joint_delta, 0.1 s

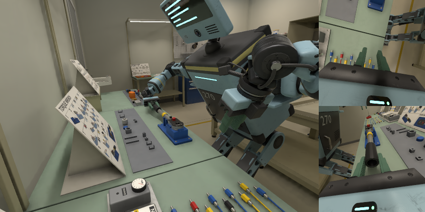R joints 96 95 -98 111 -12 66 -120, 328 -323 55, 1 97 -23, 100 -1 0, 35. L joints 113 97 -64 135 124 -83 -49, 315 319 174, 0 -46 -89, -100 0 0, 30. Torso joints 331. Base. Camera 631 651 368, -31 -91 -28, -94 34 -6

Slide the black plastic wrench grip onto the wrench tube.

R498499501509500490501465 B500500500
